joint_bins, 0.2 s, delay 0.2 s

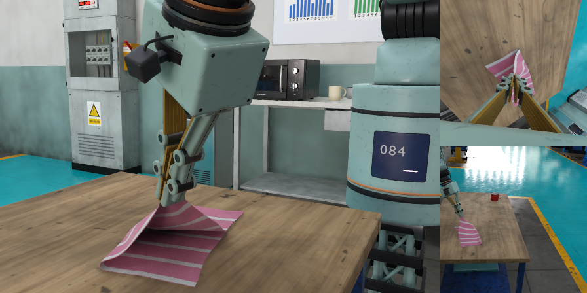R joints 6 52 95 -33 53 40, 762 -222 873, -29 -41 -87, -29 -83 48, 2. Torso joints 149. Camera 1193 95 1026, -86 -48 -18, -49 87 0

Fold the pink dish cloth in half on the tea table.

123 132 130 123 126 145 3 128
